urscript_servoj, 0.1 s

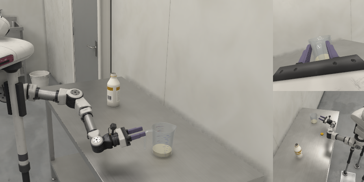R joints 60 83 107 78 17 -86 71, 264 -758 134, 52 -83 21, -85 -53 0, 46. Torso joints 621. Camera -1137 -1161 899, 89 28 -35, 31 -95 3
servoj([1.0523, 1.4540, 1.8647, 1.3646, 0.3037, -1.5071, 1.2336])
rq_move(149)
set_torso([0.621])

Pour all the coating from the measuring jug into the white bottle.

servoj([1.0635, 1.4470, 1.8735, 1.3032, 0.3198, -1.4647, 1.2153])
